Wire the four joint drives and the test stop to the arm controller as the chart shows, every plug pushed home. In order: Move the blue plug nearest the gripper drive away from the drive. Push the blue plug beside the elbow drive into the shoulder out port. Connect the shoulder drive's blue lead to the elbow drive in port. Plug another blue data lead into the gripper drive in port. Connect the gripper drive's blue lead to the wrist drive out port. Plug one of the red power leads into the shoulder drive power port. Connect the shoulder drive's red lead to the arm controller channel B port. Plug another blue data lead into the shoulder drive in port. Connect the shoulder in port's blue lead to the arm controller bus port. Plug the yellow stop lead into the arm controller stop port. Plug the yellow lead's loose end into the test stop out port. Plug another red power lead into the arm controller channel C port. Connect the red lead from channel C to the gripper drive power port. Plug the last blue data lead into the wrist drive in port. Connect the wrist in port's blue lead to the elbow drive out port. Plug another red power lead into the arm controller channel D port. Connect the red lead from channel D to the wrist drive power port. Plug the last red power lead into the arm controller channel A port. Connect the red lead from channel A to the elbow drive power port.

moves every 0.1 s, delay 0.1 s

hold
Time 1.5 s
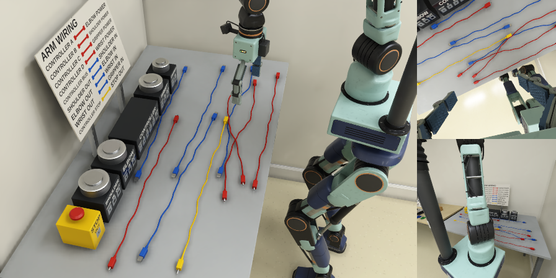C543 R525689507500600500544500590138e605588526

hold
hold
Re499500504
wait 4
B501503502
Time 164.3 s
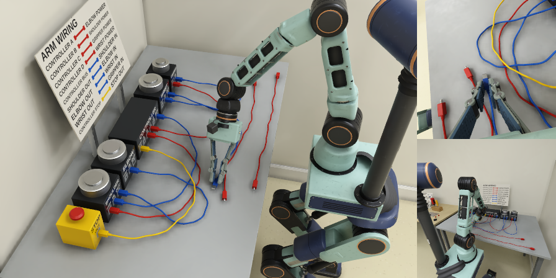C543 R503755483484586452405500532013e575631507

hold
R499494500500506500500
R497487500500513500500
R494480501501517500500
R489477502501518500500
R484477503500518499500
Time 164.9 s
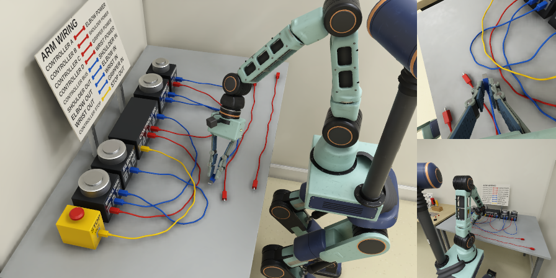C543 R501749483474586457413499550013e582629504

R479478503499518500500
R474481505500518500500
R472486505500519500500
R470491506500519500500
R469495506500519500500
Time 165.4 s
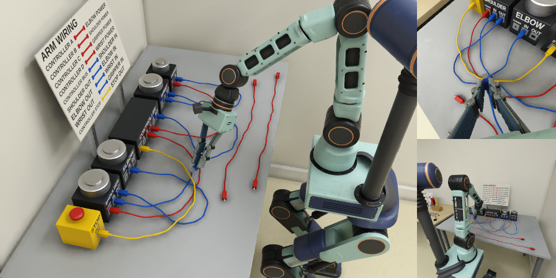C543 R487739486461587469438500579013e587628501

R469498506500519500500
R469500506500519501500
R468501506500519501500
R468502505500518501500
R468505505501519500500
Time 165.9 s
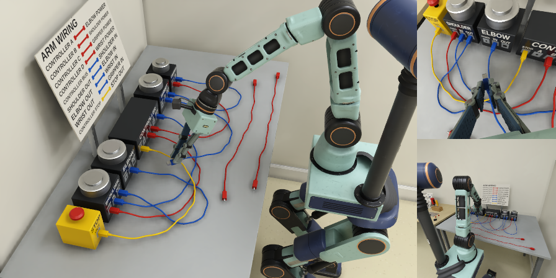C543 R471739489453587482466501594013e579630502

R469507505501519500500
R469509505500519501500
R470511506500519501500
R474512505500519500500
R478512504500519500500
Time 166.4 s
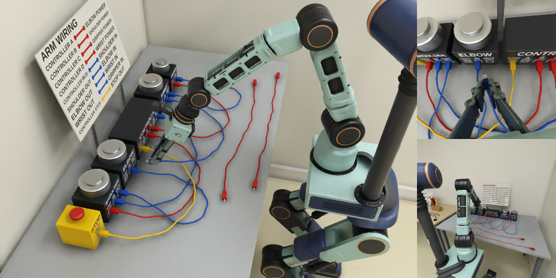C543 R453744493451587501504501600013e562636494

R484510503500518501500
R490508502501515501500
R496504501501508500500
R499501500
hold
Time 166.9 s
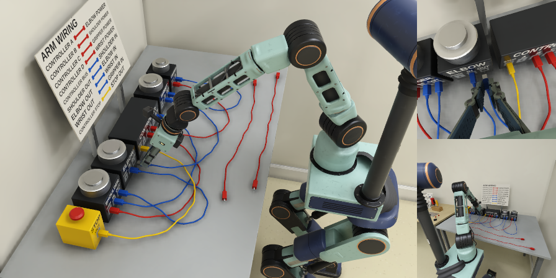C543 R448748494452587512524500597013e557639485

hold
R497501501
R495501503
R494501503
R494500502
R491500502
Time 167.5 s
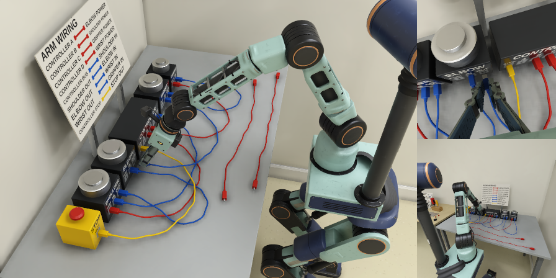C543 R447748495452587512524500597013e555640485

R490500502
R493500502
R495500501
hold
hold
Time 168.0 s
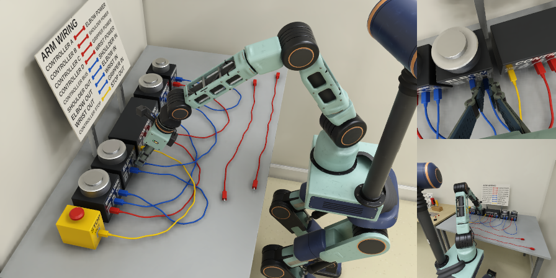C543 R444748495453587512524500597013e553641486

R494501501
R491502502
R489502502
R489503502
R492502502
hold
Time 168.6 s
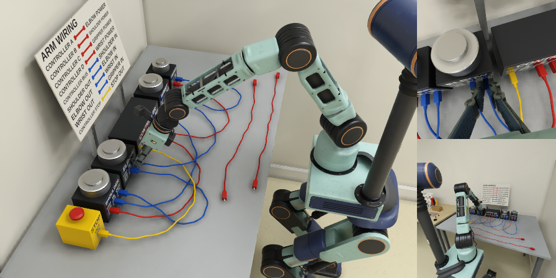C543 R443748495453588512524500597013e551642486

hold
R497501501
R501500500
hold
R501499500
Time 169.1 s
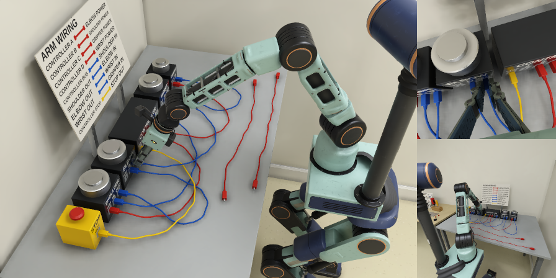C543 R443748495452587512524500597013e552642486

hold
hold
R501499500500501500512
hold
hold
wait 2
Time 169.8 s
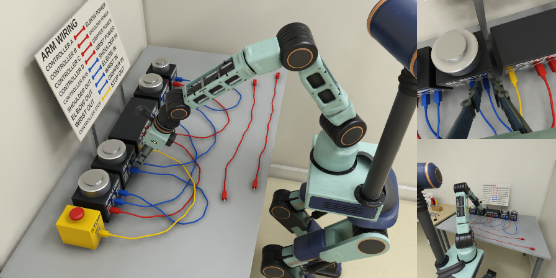C543 R443748495452587512525500597025e552642486

hold
R505495499500493500500
R511490498500487500500
R517486498500484500500
R521486495500483500500
R524486494499482500500
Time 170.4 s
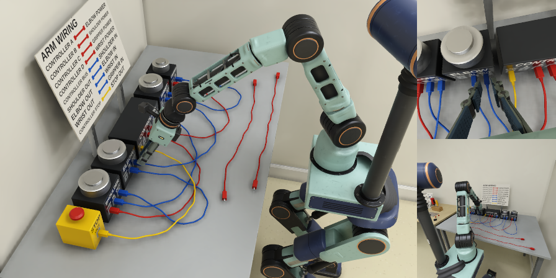C543 R448744494451587503506500600025e560636494

R526488492499481500500
R527491492500481500500
R528493491500482500500
R528495490499482499500
R528497490499481499500
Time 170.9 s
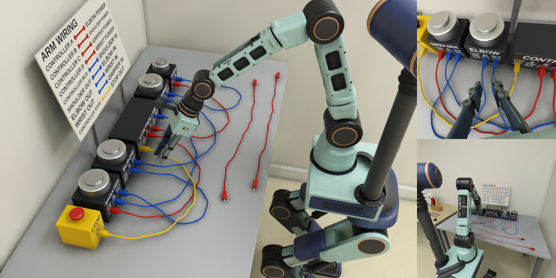C543 R461738490451586488475499597025e571632502

R527499490500481499500
R527500490500482500500
R528501490500482500500
R528502490500481499500
R527502489500481499500
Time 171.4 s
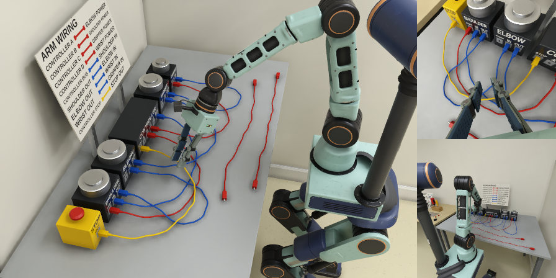C543 R476738485458586472444499583025e580630504

R526503489499482499500
R527504489499482499500
R527504490500481500500
R527505489500481500500
R526506489500482499500
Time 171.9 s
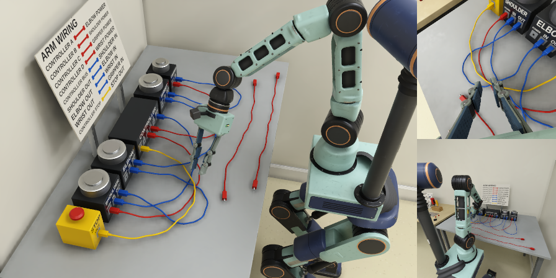C543 R493739478471586458417499556025e585629503

R526507489500482499500
R526508490500482500500
R523509491500482500500
R520509491500482499500
R515508493500483499500
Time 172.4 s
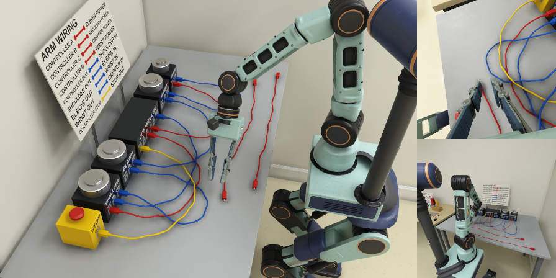C543 R505743472485587452404499528025e585629503

R510506496500486500500
R505503498499492500500
hold
hold
hold
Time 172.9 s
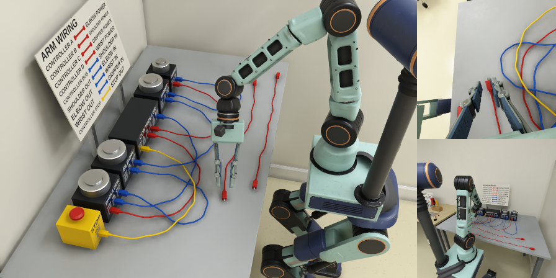C543 R510746470496586450400500508025e581629505

R499511500501499500500
R498521499501498500500
R499522499500498499500
R500517499500499500500e486505502
R500512500
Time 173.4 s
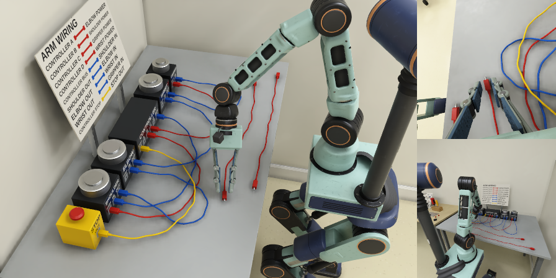C543 R509754470498586450400501506025e573632507

R500506500
R500502501
hold
R500500500500500500475
hold
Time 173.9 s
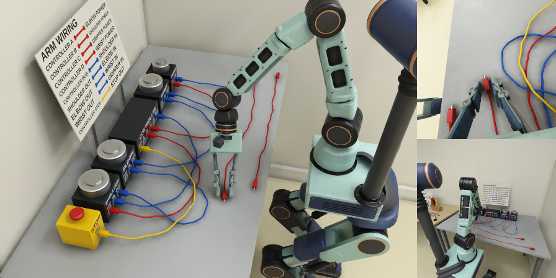C543 R509756470497587450400500506025e572632508

hold
hold
hold
hold
hold
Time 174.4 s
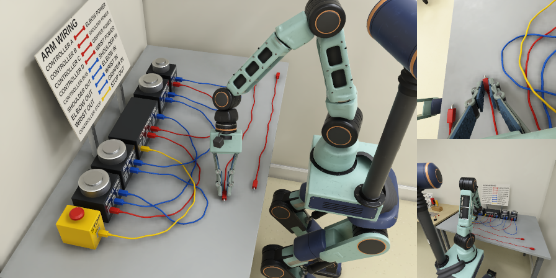C543 R509756470497587450400500506013e572632508

hold
R499493502500506500500
R498485504500512500500
R496477509500516500500
R492473514500518500500
R488474521500518500500
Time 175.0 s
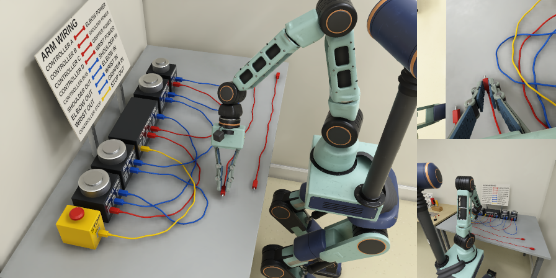C543 R508749473488587452403500525013e584629503

R484478527500518500500
R481483530500518499500
R480488532500519499500
R479493533500518500500
R478496534501519501500
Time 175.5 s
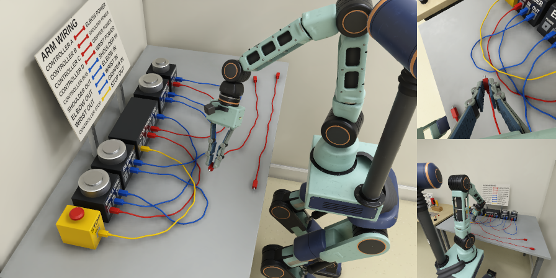C543 R499739488473587458417501556013e589628502

R479499533501518500500
R479500533500518500500
R478500533500519500500
R478500534501519501500
R479500533501518501500
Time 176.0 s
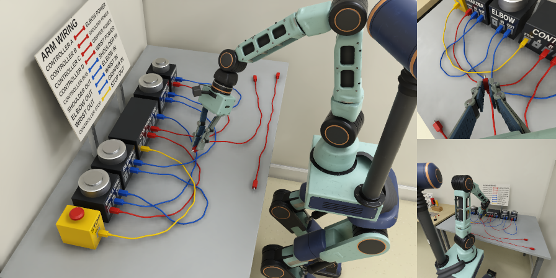C543 R487738507460587470442501581013e585629506

R479501533500518500500
R478501533501519500500
R478502532501519500500
R477503532501519501500
R476506531500518501500
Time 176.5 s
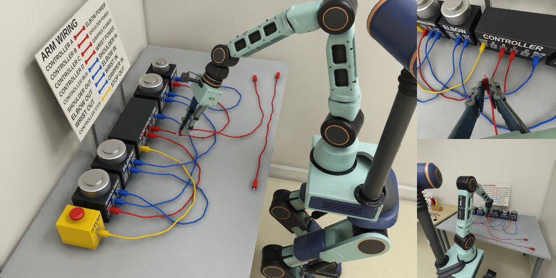C543 R477739523453587484470501595013e580630509

R475509530500518500500
R475511528501519500500
R478513523501519500500
R481514518501518501500
R485513512501516501500
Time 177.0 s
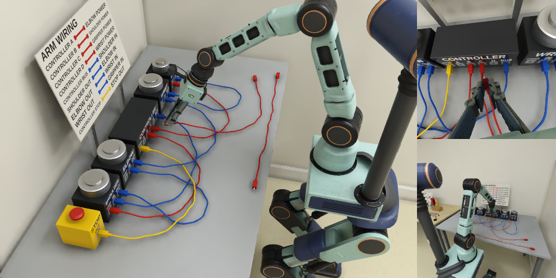C543 R463745540451587503507501600013e565635512

R490510507501514500500
R495505503501509500500
hold
hold
hold
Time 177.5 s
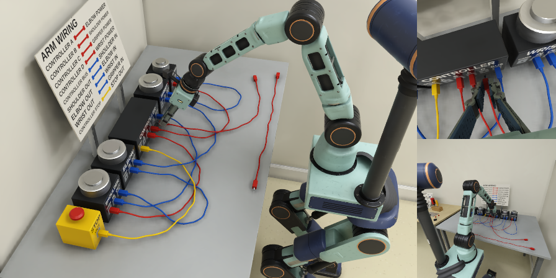C543 R460748543452587512524500597013e560637508

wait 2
R497501501
R494502502
R493502503
R493500502
R492499502
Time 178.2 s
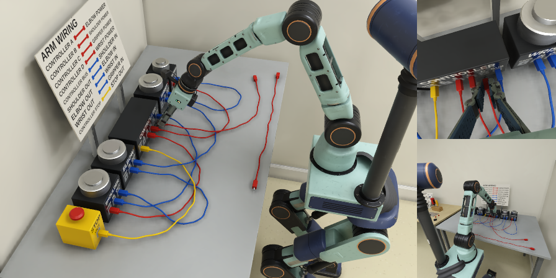C543 R457749544452587512524500597013e558638509

R490500502
R491501502
hold
R494501501
hold
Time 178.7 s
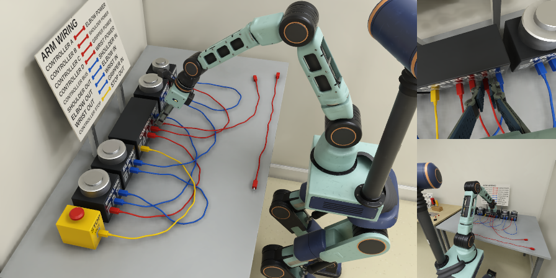C543 R456749545453587512524500597013e557639509

hold
R492502502
R490502502
R489503502
R491503502
R491503502
hold
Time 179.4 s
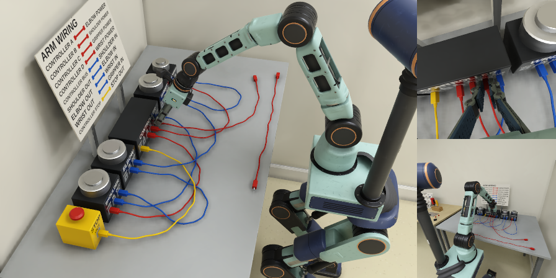C543 R455749545453587512524500597013e555640509

hold
R496502501
R501501500
R502501500
hold
hold
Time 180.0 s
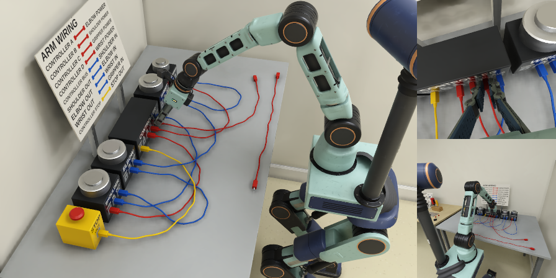C543 R455749545451587512524500597013e557639509

R501500500499500500512
hold
hold
R500500499
hold
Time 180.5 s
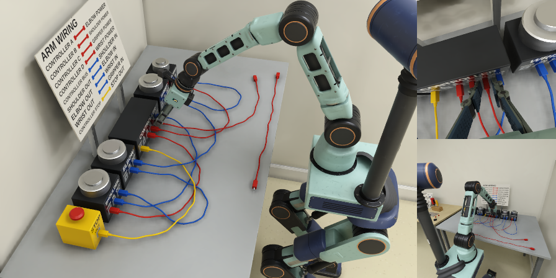C543 R455749545451587511524501597025e557639510

hold
R509491500500505500500
R519482500501510500500
R529477504501513500500
R536479512500514499500
R541483521500515499500
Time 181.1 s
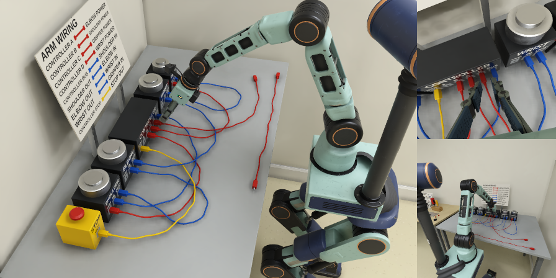C543 R465741546454586519538500592025e568633502

R543489528500515499500
R542495533500515499500
R540498536500515500500
R538500537500515500500
R539502538500515499500
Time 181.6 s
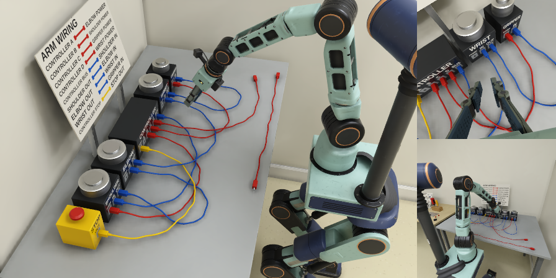C543 R488737562460586531562501578025e580630502

R538502537501515499500
R538502538501515499500
R537502538500515499500
R537502538500515499500
R538502538501515499500
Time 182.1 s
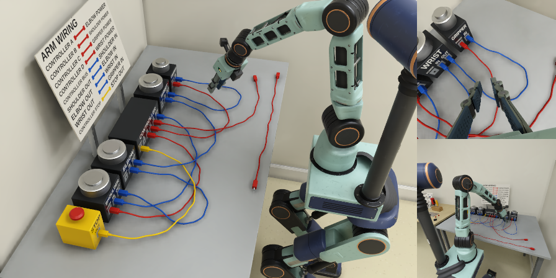C543 R509738582471587540581500558025e584629505

R538502537501515500500
R538502538500515500500
R538503538500515499500
R537506538500515499500
R536508537501514500500
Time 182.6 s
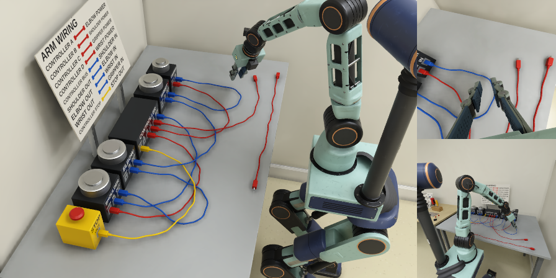C543 R528739600482587546593500536025e582629507

R533510535501515500500
R528512530500515499500
R522512523500513499500
R515510516501511500500
R508505507501507500500
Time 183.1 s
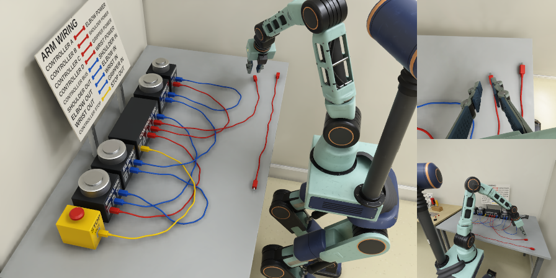C543 R546745617496587549600500508025e571634515

hold
hold
hold
R499511503500499500500
R499521505500498500500
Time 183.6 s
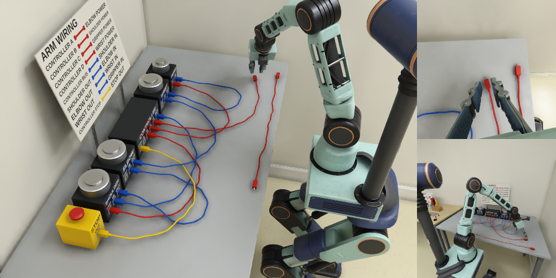C543 R547746618498587550600500504025e569635516

R499522504
R499516501501499500500
R499511500
R500507500
hold
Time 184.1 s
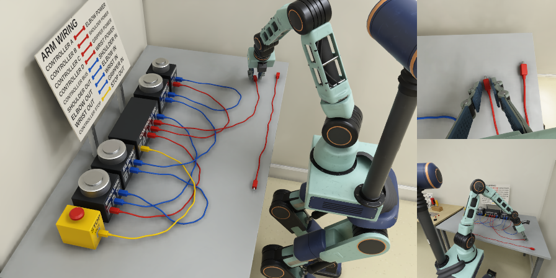C543 R547755620497586550600499506025e565637520

hold
hold
R500500500500500500475
hold
hold
hold
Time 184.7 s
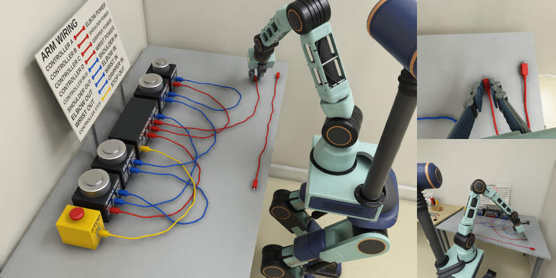C543 R547756620497586550600500506014e565637520

hold
hold
hold
hold
R498490498500495500500
R495480495500489500500
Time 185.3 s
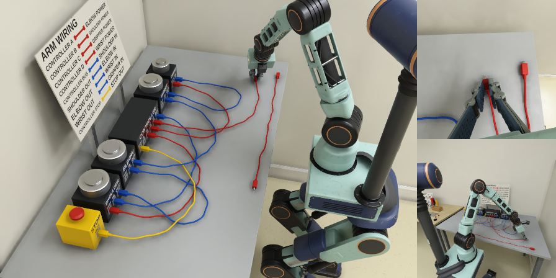C543 R546756620497586550600499507013e567636520

R488471490500486500500
R479469485499485500500
R471472478499484500500
R465479473500484500500
R460486470500484500500
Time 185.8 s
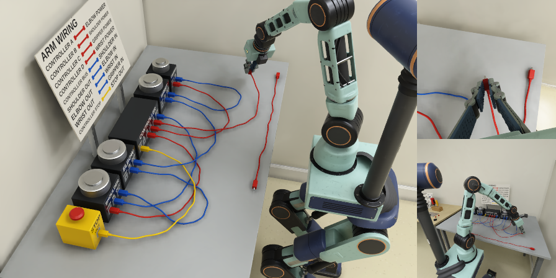C543 R536741612483587547594499534013e581630512

R459493469500485500500
R459498469499485501500
R458500468499484501500
R458500469500484501500
R458500469500484500500
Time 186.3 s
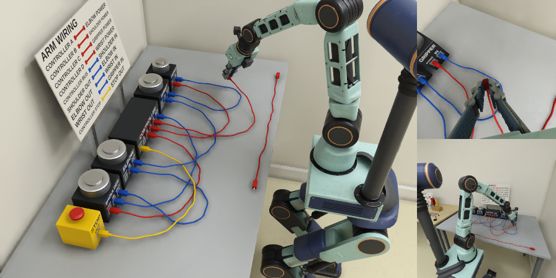C543 R515738597472587541582499557013e581630510

R458500469500484500500
R457501469499484501500
R458502470499484501500
R458503471500484500500
R457507471500484500500
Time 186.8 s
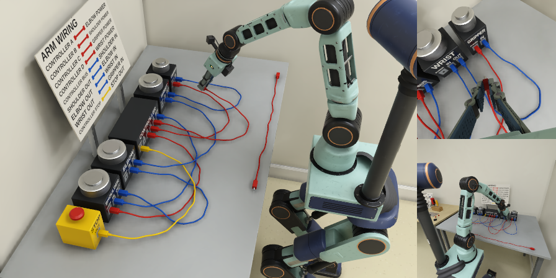C543 R492739581461587531562500579013e576631510

R457511474499484501500
R462514480499484501500
R468516485500484501500
R476515491500486501500
R484512496499488501500
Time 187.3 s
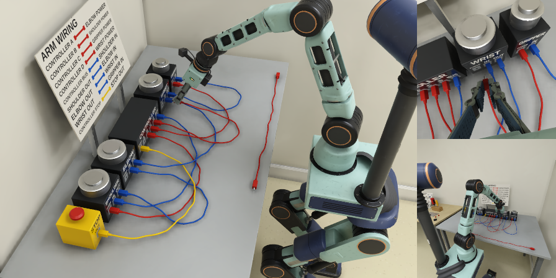C543 R468746568453587517533499595013e563637518

R492507499499493501500
hold
hold
hold
hold
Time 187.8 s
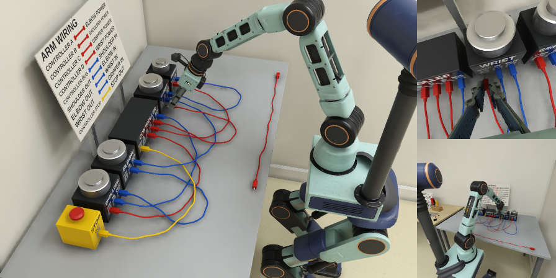C543 R465748567451587512524500597013e562639522

hold
R498501502
R495501504
R494501503
R493500502
R491500502
